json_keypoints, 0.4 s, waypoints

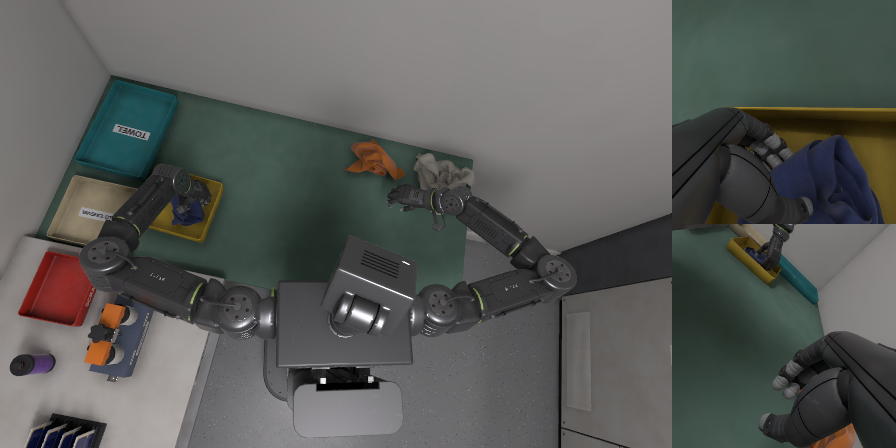R 408 -213 133, 7 16 -98, 38 91 17, 22, tips 13 22 105, 18 57 105, 4 57 105, -10 57 102, -23 59 92. L 438 412 29, -19 35 -91, -44 80 40, 35, tips 13 -15 104, 18 -62 106, 4 -63 105, -10 -63 102, -23 -65 92. Base. Camera 6 103 1213, 30 -11 -95, -2 -99 11
{"right": {"points": [399.3, -232.4, 250.9, 399.7, -232.4, 129.1, 415.8, -193.9, 136.5], "thumb": [12.7, 21.6, 104.6], "index": [17.7, 56.5, 105.4], "middle": [3.6, 56.8, 105.1], "ring": [-10.3, 57.1, 102.1], "little": [-22.9, 59.1, 92.1]}, "left": {"points": [460.8, 369.9, 139.0, 425.5, 434.5, 40.3, 449.6, 390.5, 18.2], "thumb": [13.1, -15.0, 104.3], "index": [17.8, -62.0, 105.6], "middle": [3.5, -62.9, 105.3], "ring": [-10.3, -63.2, 102.2], "little": [-23.1, -65.3, 92.0]}, "base": [0.0, 0.0, 0.000]}

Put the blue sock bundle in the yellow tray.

{"right": {"points": [399.5, -232.2, 251.0, 399.7, -232.3, 129.1, 415.9, -193.6, 136.5], "thumb": [12.7, 21.6, 104.2], "index": [17.7, 56.9, 105.5], "middle": [3.9, 57.1, 105.1], "ring": [-10.3, 57.3, 102.1], "little": [-22.9, 59.2, 92.1]}, "left": {"points": [458.1, 376.2, 140.6, 426.8, 433.1, 37.5, 445.3, 399.2, 21.6], "thumb": [12.2, -19.9, 104.4], "index": [17.8, -51.9, 105.7], "middle": [3.6, -55.2, 105.3], "ring": [-10.2, -55.4, 102.2], "little": [-23.2, -60.3, 92.0]}, "base": [0.1, 0.1, 0.000]}
